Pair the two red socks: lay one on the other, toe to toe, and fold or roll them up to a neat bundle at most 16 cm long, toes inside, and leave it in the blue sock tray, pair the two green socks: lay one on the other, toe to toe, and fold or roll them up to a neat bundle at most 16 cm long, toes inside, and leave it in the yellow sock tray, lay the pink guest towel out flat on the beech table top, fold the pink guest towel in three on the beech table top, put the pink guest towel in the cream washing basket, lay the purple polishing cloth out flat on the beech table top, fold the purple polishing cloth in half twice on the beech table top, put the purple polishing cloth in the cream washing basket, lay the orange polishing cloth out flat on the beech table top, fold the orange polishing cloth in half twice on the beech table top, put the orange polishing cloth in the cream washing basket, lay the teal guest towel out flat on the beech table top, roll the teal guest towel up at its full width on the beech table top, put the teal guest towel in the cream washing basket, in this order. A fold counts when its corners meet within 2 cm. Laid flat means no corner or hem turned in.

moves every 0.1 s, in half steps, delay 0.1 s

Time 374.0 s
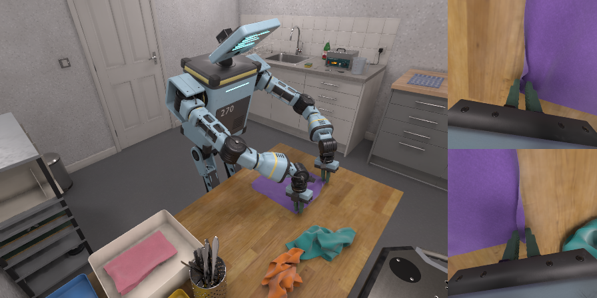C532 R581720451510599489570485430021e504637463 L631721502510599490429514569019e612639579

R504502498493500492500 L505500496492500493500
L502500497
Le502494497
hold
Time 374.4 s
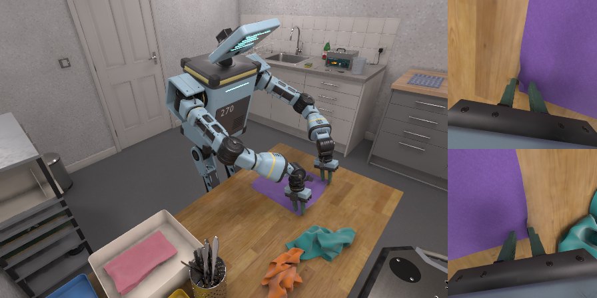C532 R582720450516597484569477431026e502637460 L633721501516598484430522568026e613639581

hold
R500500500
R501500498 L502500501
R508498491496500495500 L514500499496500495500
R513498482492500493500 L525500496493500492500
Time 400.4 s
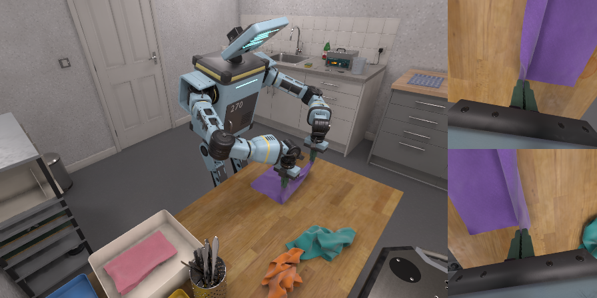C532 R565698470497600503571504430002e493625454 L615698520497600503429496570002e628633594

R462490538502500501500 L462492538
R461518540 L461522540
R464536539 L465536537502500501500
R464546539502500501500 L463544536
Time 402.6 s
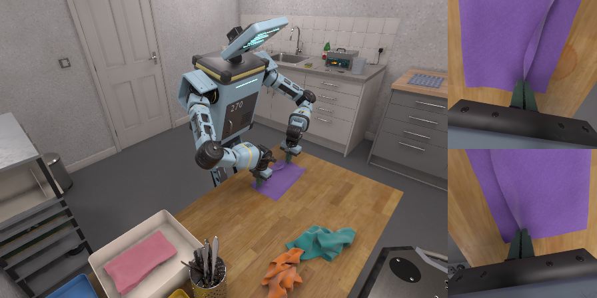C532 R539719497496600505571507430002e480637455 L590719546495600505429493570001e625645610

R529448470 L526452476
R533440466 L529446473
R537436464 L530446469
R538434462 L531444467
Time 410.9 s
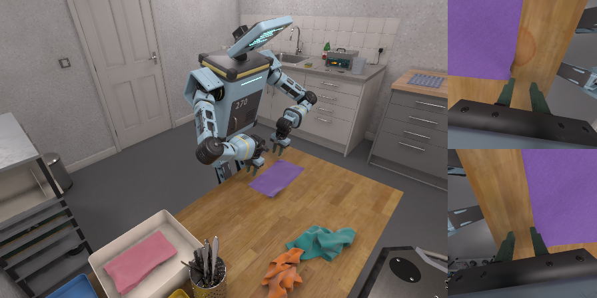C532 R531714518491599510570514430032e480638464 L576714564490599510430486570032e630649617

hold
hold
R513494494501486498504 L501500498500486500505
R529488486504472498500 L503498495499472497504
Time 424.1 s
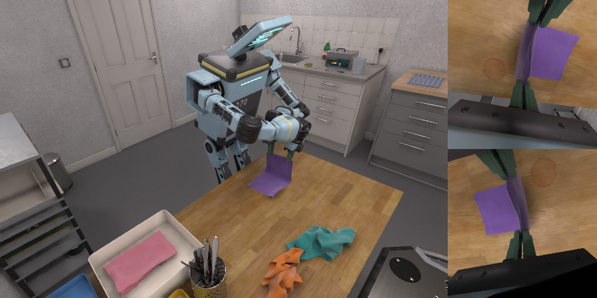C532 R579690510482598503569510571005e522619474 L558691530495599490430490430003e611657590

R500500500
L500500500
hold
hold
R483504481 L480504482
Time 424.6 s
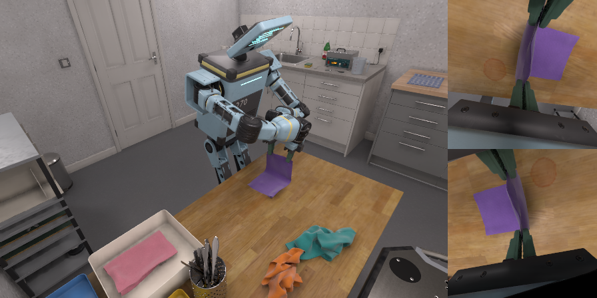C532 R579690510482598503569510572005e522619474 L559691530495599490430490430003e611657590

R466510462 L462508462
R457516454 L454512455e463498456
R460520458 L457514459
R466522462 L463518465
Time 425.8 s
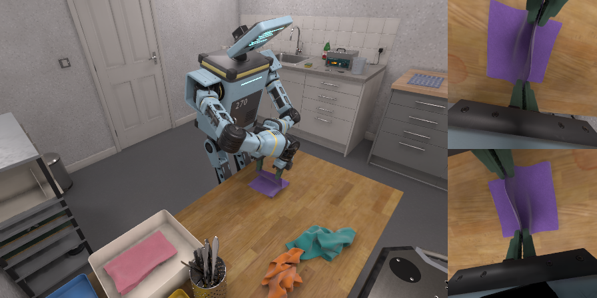C532 R562703492481598504569510572005e504625465 L541704512495599490430490430003e593659576

R490536490 L489536491
R492536493 L491534495e489502498
R494534494 L493534496
R496532495501500498500 L496532495
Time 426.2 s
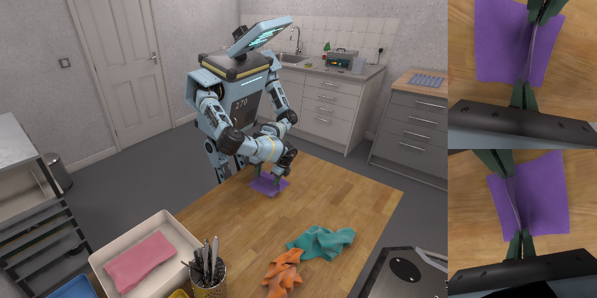C532 R559712489481598504569511571005e503628465 L538713510495599490430490430003e589660575

R496532495 L497532498
R498520496 L498518499
hold
L499500502
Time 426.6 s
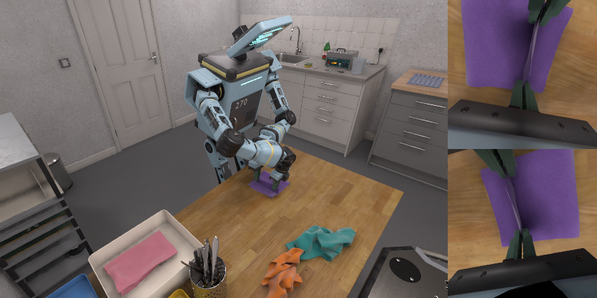C532 R559718488482598504569510572005e502631466 L538719509495599490429489430003e587661575

hold
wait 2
R498502496 L498504496
R493504492 L492506493
R492508491 L491506492
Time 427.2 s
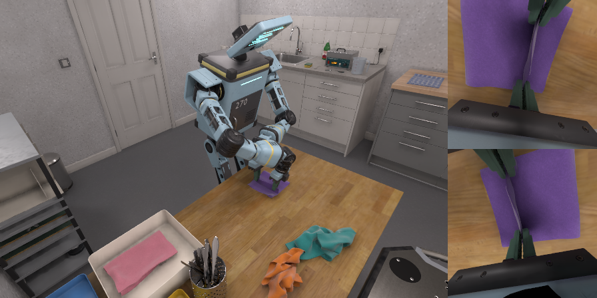C532 R558718488482598504569510572005e502631466 L538719509495599490430489430003e587661575

R493508492 L491506492
R496508495
R499504497
L500502500
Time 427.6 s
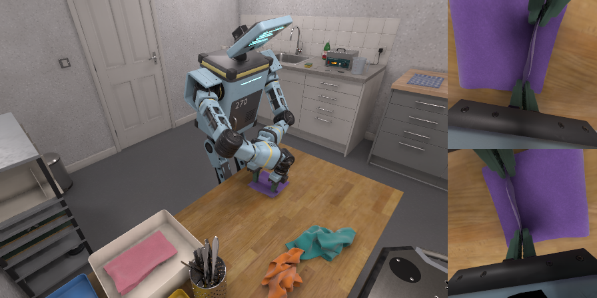C532 R557719487482598504569510572005e501631466 L536720507495599490430489430003e585661574

hold
R501498498498500499510 L498502499500500500514
R499498497497500501500 L497500498499500502511
R496496495498500503514 L494498494498500503512
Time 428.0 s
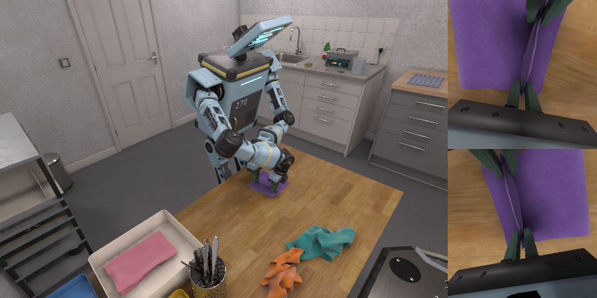C532 R557719486482598503569510571015e501631466 L536720507495599490429489430017e585661574

R497496494495500504500 L493496496495500504500
R498498492494498506500 L494498499494500506500
L497500501495500504500
hold
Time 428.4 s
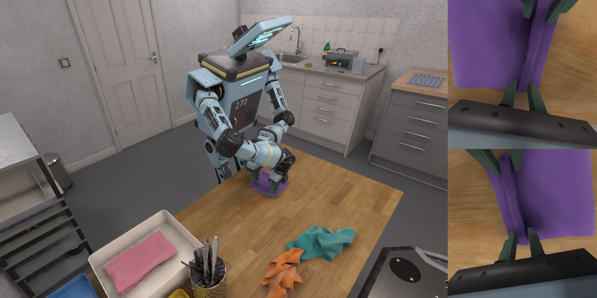C532 R556719485479598500568515572024e502631466 L534720507491599487430485430023e585662575

hold
hold
hold
R499500502
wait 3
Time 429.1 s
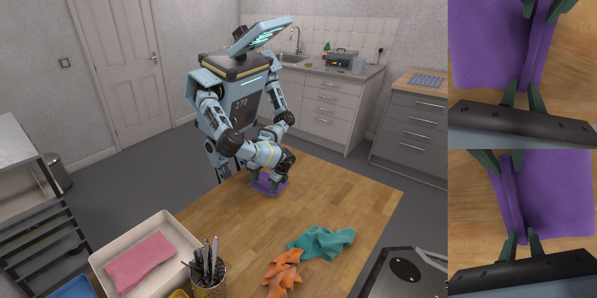C532 R556719485478598500568515572024e502631466 L534720507491599486430484430023e585662576

R496500495490498510506 L494500499490500510506
R493498492480496519500 L488498497482500520500
R494496490477494524500 L488498497477502524500
R492494486478496522500 L485494494478502522500
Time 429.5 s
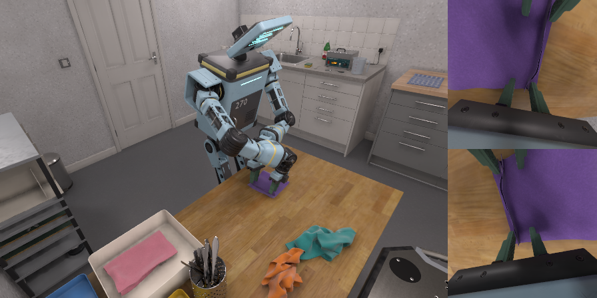C532 R555719484472596493566524571030e506631468 L533720506485597480431475432029e587664579

R485496482484496516500 L481496489483500518500e512512523
R483498481490498510500e509492501 L481496485488500514500
R486500488 L490500490
L498500496
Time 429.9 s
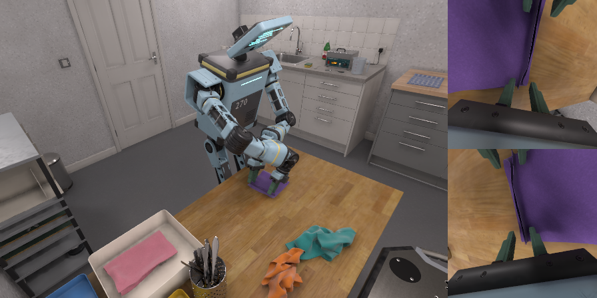C532 R552718481460590480560541569030e511630470 L529719504471590467436456437029e590667584

L500500500498500499500
hold
L499502502500500500500
L500500500
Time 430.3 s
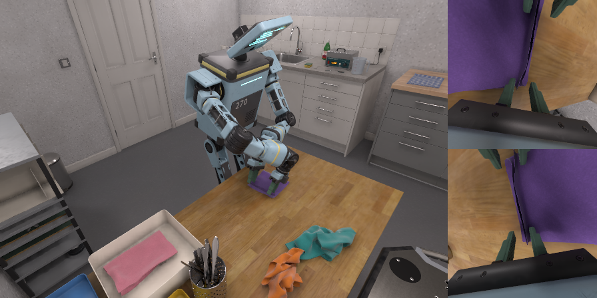C532 R552718480460590480560541569030e511630470 L529719504471590467436456437029e590667584

hold
R496500495 L496500495
R486500488 L486500485499500502500
R481500480 L478498478496500502500
R480500479 L476498477495500504500
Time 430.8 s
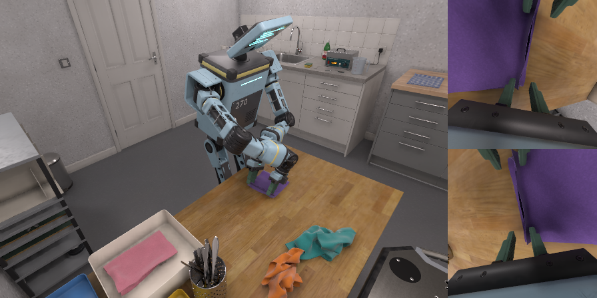C532 R550718479460590480560541569030e510629469 L527719501470589466436455438029e588667583

R482498483 L480498479
R486496485 L482496483498500503500
R491492488 L489492487496500502500
R495484493501500498500 L496486495
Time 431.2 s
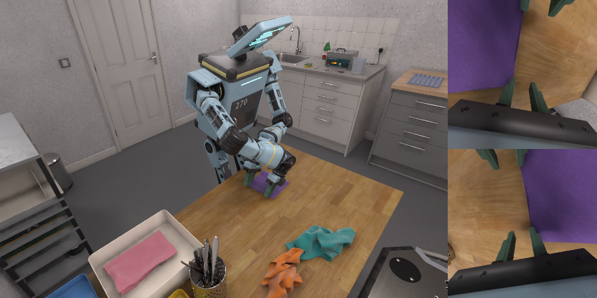C532 R547717475460590481560541569030e506628467 L523718497468588464437452439029e584667581

R498474496506502494504 L502474501500500500504
R499464497510502490500 L504464505504500498500
R498468499509502492500 L502468504505500496500
R498484499 L499484502
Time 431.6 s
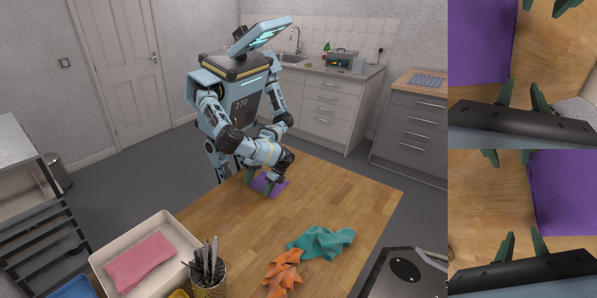C532 R546711474465593485562535570034e501625464 L523712498469588465437453438033e585666580

hold
R500500500500500500500
hold
hold
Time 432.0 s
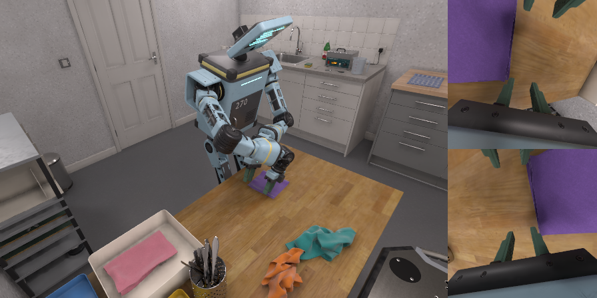C532 R546710474466593486563534570034e500624463 L523711498470589466436454438033e585665579

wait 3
R502500501 L502500501 B500499500
R505500503 L504500505 B500497500
R508500507 L508500507 B500495500
R508502509 L509500508e514496504 B500493500
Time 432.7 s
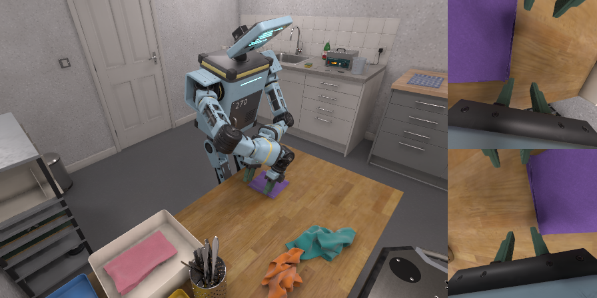C532 R546710474466593486563534570034e500624462 L523711498470589466436454438033e585665579

R512502511 L512500511 B499492500
R515500513 L515500513 B499490500
R516500516 L516502516 B499488501
R518500517 L519500515 B499487501
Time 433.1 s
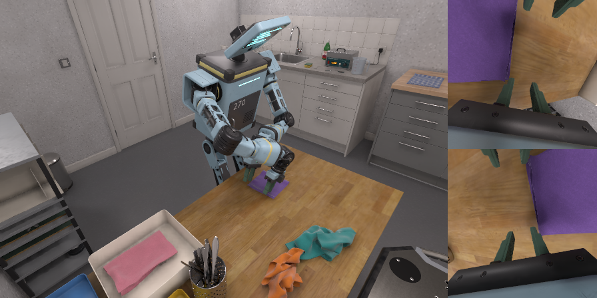C532 R546710474466593486563534570034e500625461 L523711498470589465436454438033e586665579

R521500516 L520500518 B499486500
R521500519e525498510 L521500519 B500485500
R524500523 L523500520 B500485500
R525500521 L525500521 B499484501
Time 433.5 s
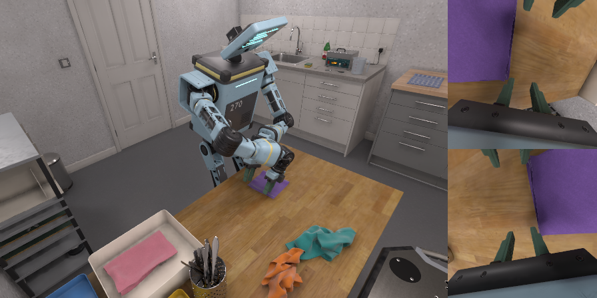C532 R546710474466593486563534570034e500625459 L523711498470589465436454438033e586666579

R525500521 L524500523 B499484501
R522500522 L522502522 B499484500
R523500520 L523500520 B499484500
R523500520 L523500520 B499484500
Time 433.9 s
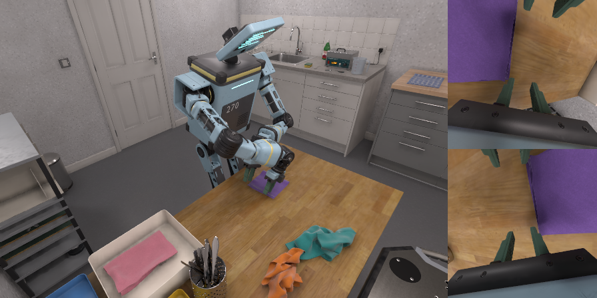C532 R546710474466593486563534570034e500626458 L523711498470589465436454438033e585667579

R521500519 L521500519 B499485501
R520500518 L520500518 B499486501
R518498517 L518500517e520494514 B499487500
R516500516 L516502516 B500489500
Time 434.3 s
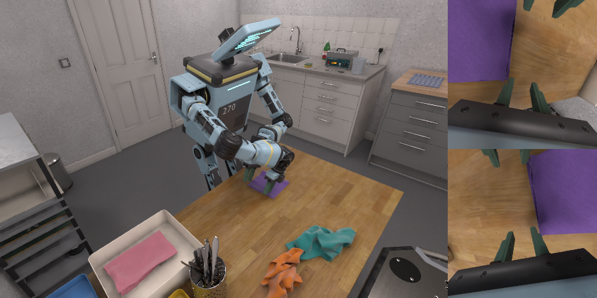C532 R546710474466593486562534571034e500627457 L523711498470589465437454438033e584667580

R514500512500502500500 L514500512 B500490500
R515500511 L515500511 B500492500
R511500509 L511500509 B499494500
R506500506 L506500506 B499496500
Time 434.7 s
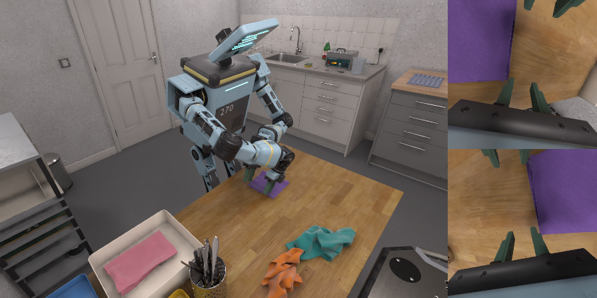C532 R546710474466593487563534570034e500628456 L523711498470589465437454438033e584666579

B500497500
R502500501 L502500501
hold
hold
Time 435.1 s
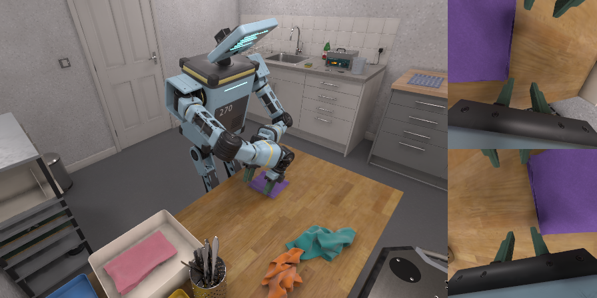C532 R546710474466593487563534570034e500628456 L523711497470589465437454438033e584666579

hold
hold
hold
R505502507506500494505 L505502503509500492505
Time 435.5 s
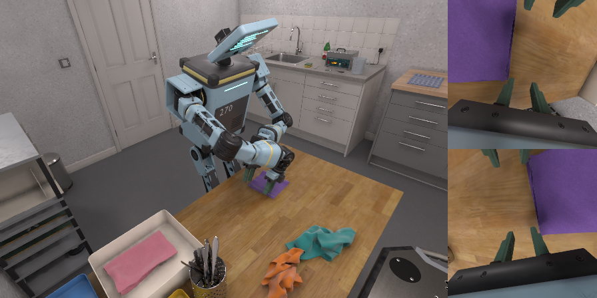C532 R546710474466593486563534570034e500628456 L523711498470589465437454438033e584666580

R510502515512502486510 L510504506516498484510
R512504516516502484500 L515504506518498480500
R512504519515502486505 L516506509521498480505
R515504522515502486500 L517506507521498480500
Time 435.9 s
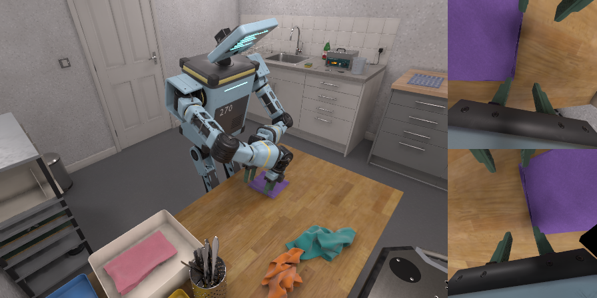C532 R548711477474596495566522572049e497629454 L526712499481595475433469433048e583665575

R517506523515504486505 L517508507521498480505
R515510522516502484500 L515510506521498480500
R512510519516502484504 L510510506521498480505
R511512513516502484500 L508510507521498480500
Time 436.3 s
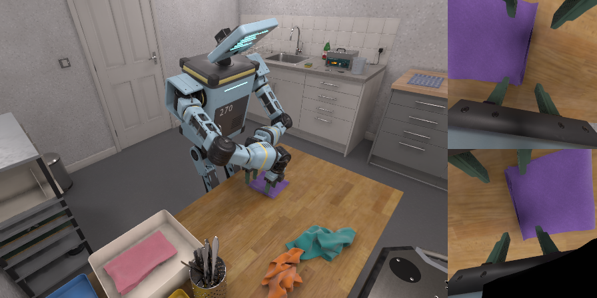C532 R551712482485599507569506572058e493631453 L529714500495599490431490428058e580662567

R507512511515502486500 L507508504520498481500
R504508505 L503504502
L500500500503500495500
hold
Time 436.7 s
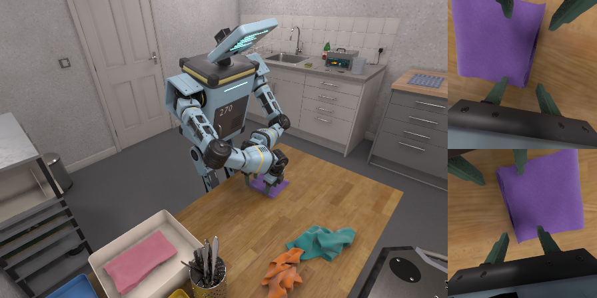C532 R553714483492599515570495571058e489634451 L530715501505600501431505427058e575660561

L500500500500500500500
L500502500
R500508500 L502510501
R500516500 L503518502
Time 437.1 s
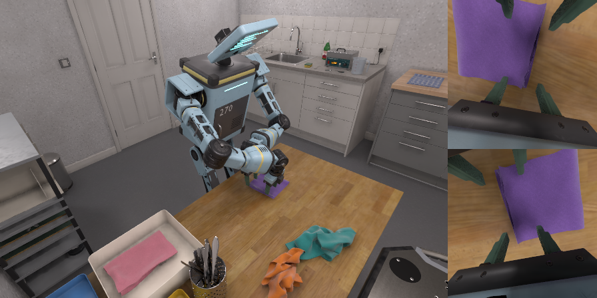C532 R553714483492599515570495571058e489634451 L530715501506600501431505427058e575660560

R502524501 L506524501e504502505
R504526498 L508526502
R504526498 L506526501
R504522498501500498493 L505522503500500500493
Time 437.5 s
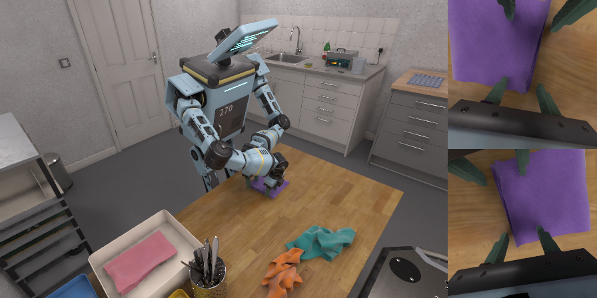C532 R553720483492599515570495572058e489636453 L531721502506600501431505427058e575661561

R504512500 L505512503
R505504503501500498491 L507504504500500500485
R507504504501500498500 L508502507503500499500
R509502508502500497490 L508502507503500499490
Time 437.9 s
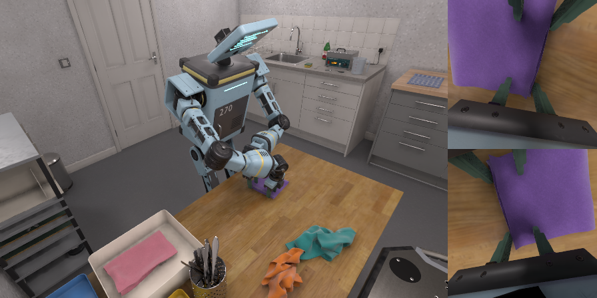C532 R554721483493599515570494571044e490638454 L532723502506600501431505427043e575662562

R510502510502500497490 L508502507502500497490
R510502510504500498491 L508502507502500497493
R509502512505500496500 L507502508
R507502511505500496490 L507502508504500498490
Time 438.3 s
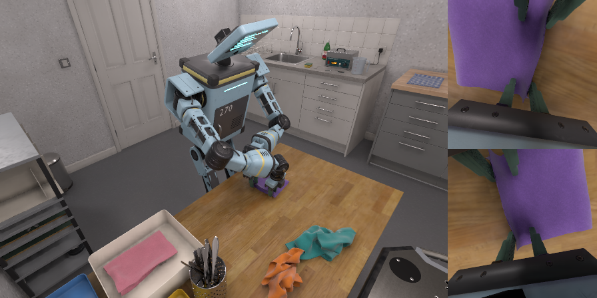C532 R555721484494599516570493571030e491638455 L533723503508600503431508428027e576662563

R507502508505500496500 L507502508505500496500
R507502508506502494490 L508502507505500496494
R507502508507502492490 L508502507506500494500
R506502506508502493497e493500496 L506502506507500492493
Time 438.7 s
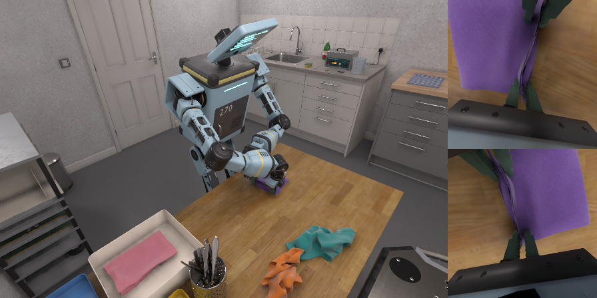C532 R557721486497598519570488570011e490639455 L535723505510599506432511428013e576662563

R506502506508502493500 L506502506509500492493
R504504505508502493500 L507502508509500492504
hold
hold
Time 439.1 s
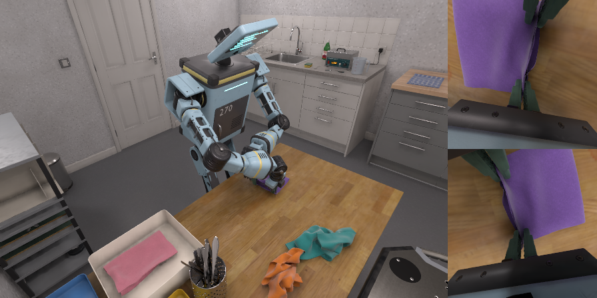C532 R558721487503597525570480569007e488639454 L536722506516598512433519429006e574661560

hold
L502502501501500498495
hold
hold
hold
